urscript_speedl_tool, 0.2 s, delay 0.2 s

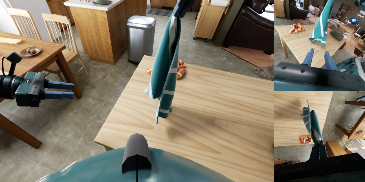R 107 108 368, -20 91 36, -98 -19 -7, 4. L -218 317 287, 90 37 24, 30 -13 -94, 36. Base. Head 0 48. Camera 1421, 0 74 67, 100 0 0

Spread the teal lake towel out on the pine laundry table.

speedl(in_tool([0.019, 0.072, -0.021, -0.10, -0.04, -0.68]), a=5) # right
rq_move(240) # right
speedl(in_tool([0.019, -0.007, -0.014, -0.20, 0.16, 0.18]), a=5) # left
rq_move(171) # left
set_base([0.000, 0.000, 0.00])
set_head([0.00, 0.00])
